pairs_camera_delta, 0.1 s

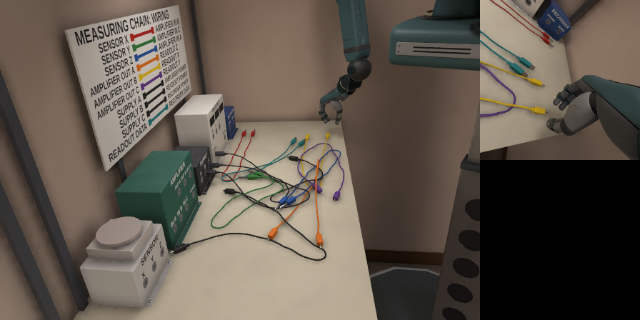R 344 -149 1357, 21 82 54, -67 -27 69, 28, tips 15 25 124, 24 68 125, 6 69 125. Base. Camera 567, -9 -89 -44

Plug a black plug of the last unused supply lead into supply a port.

position x=-1 y=+0 z=+2 grip=+1 thumb thumb_x=+0 thumb_y=+0 thumb_z=+0 index index_x=+0 index_y=+0 index_z=+0 middle middle_x=+0 middle_y=+1 middle_z=+0 | base forward=+30 left=+0 turn_left=+0.0
